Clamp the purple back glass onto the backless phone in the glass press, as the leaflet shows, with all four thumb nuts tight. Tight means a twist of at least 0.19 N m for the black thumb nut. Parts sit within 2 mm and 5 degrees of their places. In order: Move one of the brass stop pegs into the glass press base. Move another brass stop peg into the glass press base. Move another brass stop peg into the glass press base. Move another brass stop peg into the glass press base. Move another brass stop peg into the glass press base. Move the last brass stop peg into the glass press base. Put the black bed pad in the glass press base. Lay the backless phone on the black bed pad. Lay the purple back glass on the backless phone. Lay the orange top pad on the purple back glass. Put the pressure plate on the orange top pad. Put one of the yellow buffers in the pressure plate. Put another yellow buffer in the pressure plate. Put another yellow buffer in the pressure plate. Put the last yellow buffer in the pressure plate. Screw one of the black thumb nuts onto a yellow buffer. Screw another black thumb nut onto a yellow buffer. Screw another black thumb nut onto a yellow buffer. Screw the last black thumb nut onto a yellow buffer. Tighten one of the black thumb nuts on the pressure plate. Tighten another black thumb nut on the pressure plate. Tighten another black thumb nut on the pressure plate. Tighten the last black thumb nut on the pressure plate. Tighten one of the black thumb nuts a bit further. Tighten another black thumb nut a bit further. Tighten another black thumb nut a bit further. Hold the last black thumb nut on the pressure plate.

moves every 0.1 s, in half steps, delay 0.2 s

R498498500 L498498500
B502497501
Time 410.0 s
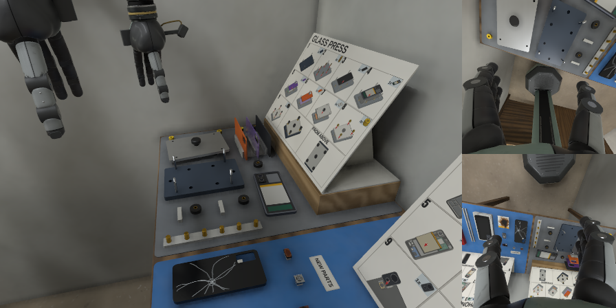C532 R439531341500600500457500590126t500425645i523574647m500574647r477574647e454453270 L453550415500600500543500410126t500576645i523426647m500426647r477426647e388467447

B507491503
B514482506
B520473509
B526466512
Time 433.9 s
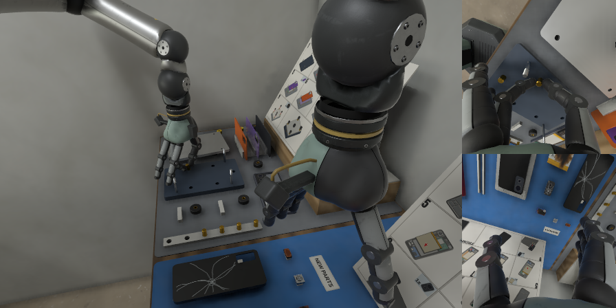C532 R525567308500600500443500582126t500425645i523574647m500574647r477574647e541464243 L464606414500600500564500577010t500515645i523413641m500487647r477414642e406498441

Lt500502500i500492493
Li500492493r500493494
Li500493494r500493494
Li500493494r500493494
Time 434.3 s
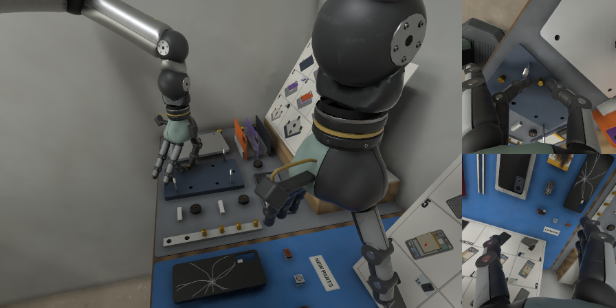C532 R525567308500600500443500582126t500425645i523574647m500574647r477574647e541464243 L464606414500600500564500577020t500520645i523404635m500482647r477405636e406498441

Li500493494
L498494498i500496496
L498488498
L503470484500514500500
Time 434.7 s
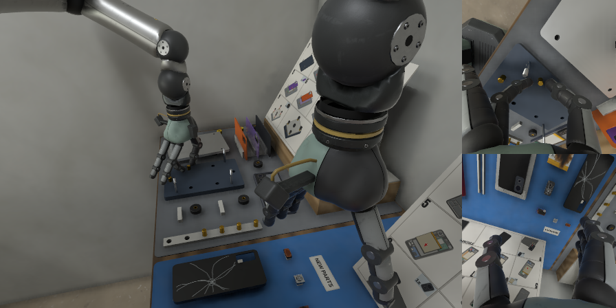C532 R525567308500600500443500582126t500425645i523574647m500574647r477574647e541464243 L464606414500600500564500577020t500520645i523399630m500482647r477398630e406498441

L510452465500532500500
L518452436500556500500
L523466413500576500500e569480487
L528482402500588500500e587484478
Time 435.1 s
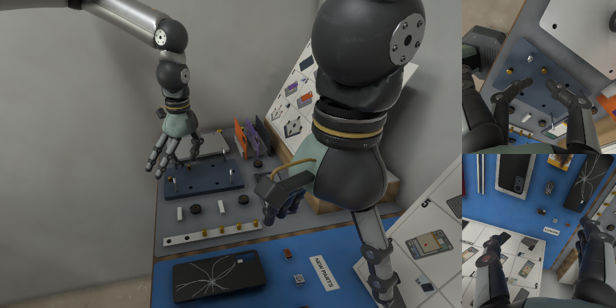C532 R525567308500600500443500582126t500425645i523574647m500574647r477574647e541464243 L466599409500600500576500565020t500520645i523398629m500482647r477398629e407495441

L528494400500592500500
L526498399500592500500
L524500399500592500500
L524500399500592500500
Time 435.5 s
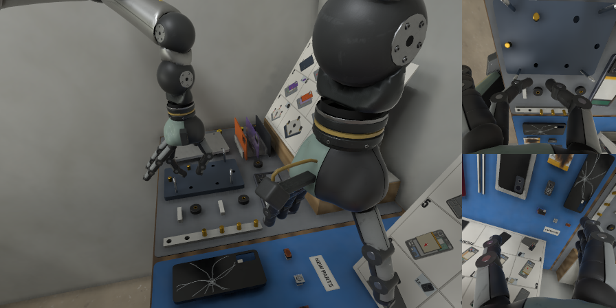C532 R526567308500600500443500582126t500425645i523574647m500574647r477574647e541464243 L472596388500600500600500504020t500520645i523398629m500482647r477398629e424492437

L522502400500592500500e593498443
L524516399500594500500e592504434
Re500502500 L525532405500588500500e583518428
L518536430498562500500
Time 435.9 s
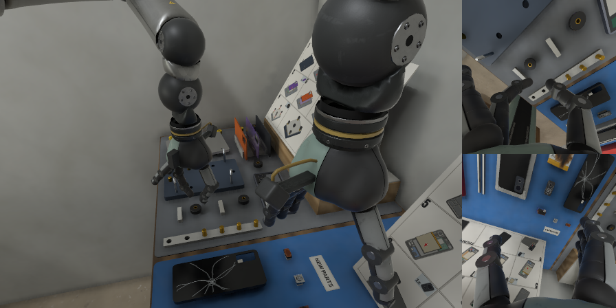C532 R526567308500600500443500582126t500425645i523574647m500574647r477574647e541464243 L477597366500600501579500438020t500520645i523398629m500482647r477398629e445492426

L507528467498526500500
L499518496
hold
L498498502500500498500
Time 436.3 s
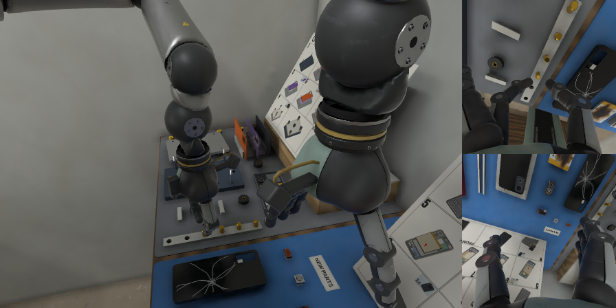C532 R526567307500600500443500582126t500425645i523574647m500574647r477574647e541464243 L481604354499600500551500414020t500520645i523398629m500482647r477398629e457496414

hold
hold
L498504502
L495512503t500499500
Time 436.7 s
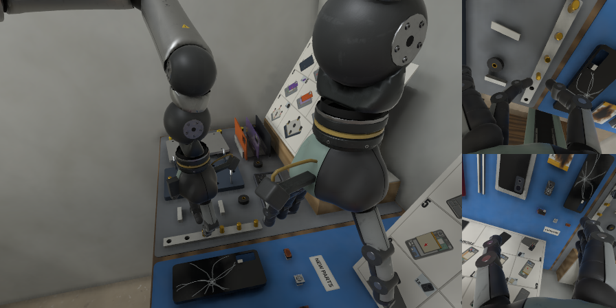C532 R526567308500600500443500582126t500425645i523574647m500574647r477574647e541464243 L481604354500600500551500414020t500520645i523398629m500482647r477398629e458497414

L496516501
L498516502m500502500
L498512500t500498499m500503499
L498506500t500495498i500503503m500509497r500503502
